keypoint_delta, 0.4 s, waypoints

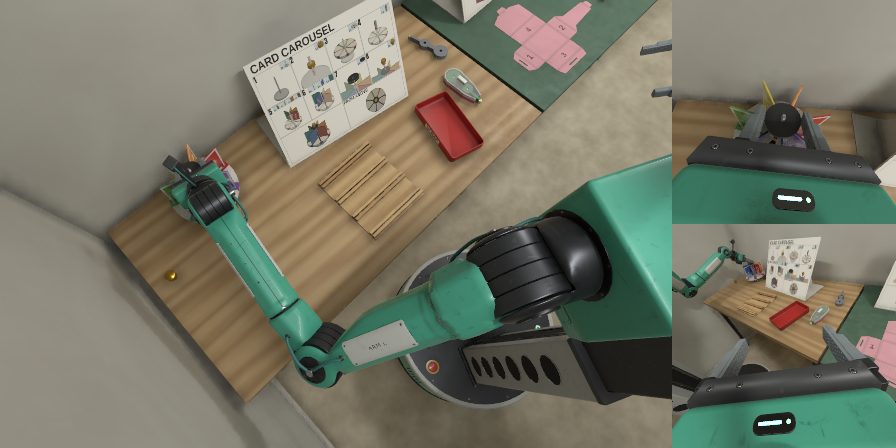R 710 730 613, -94 35 5, 7 5 100, 110. L -349 853 427, -49 58 65, 79 -1 61, 53. Base. Camera 1767, 0 95 32, 100 0 0

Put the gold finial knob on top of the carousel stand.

R500500500 L499502500513500509489500491 B500500500
